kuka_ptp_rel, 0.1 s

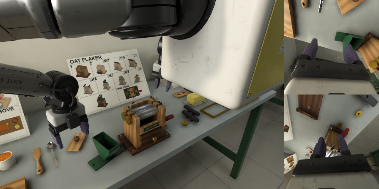R joints 98 18 -129 133 -119 61 -3, 326 -73 1043, 13 2 -99, -81 -57 -12, 37. L joints 81 72 -125 134 -124 63 -97, 291 325 987, 0 0 -100, 21 -98 0, 75. Torso joints 585. Base. Camera -189 381 1349, 74 -50 -45, -56 -83 -1

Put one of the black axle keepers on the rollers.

R: PTP_REL {A1 -1.89, A2 1.70, A3 -0.55, A4 -1.14, A5 -0.19, A6 -0.45, A7 -5.50}
R: GRIP(40.2)
L: PTP_REL {A1 -1.13, A2 -0.84, A3 -0.32, A4 -1.16, A5 -1.08, A6 -1.10, A7 0.47}
SET_torso({t1 9.5})
